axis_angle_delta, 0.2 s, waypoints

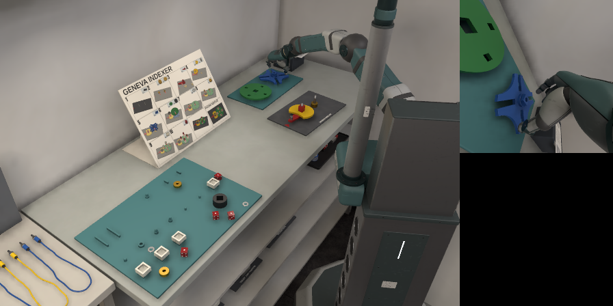R 743 424 66, 46 -13 -88, 49 86 12, 51, tips 15 2 125, 15 92 126, 6 43 74. Base. Camera -1110 404 960, 79 11 -60, 13 -99 -1

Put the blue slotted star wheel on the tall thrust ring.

position: 0.0 0.1 -0.3; rotation: 0.78 -0.48 0.40 0.3; gripper: 5.1; thumb: 0.0 0.0 0.0; index: 0.0 0.0 0.0; middle: 0.0 0.0 -0.1
base: 0.0 0.0 0.0
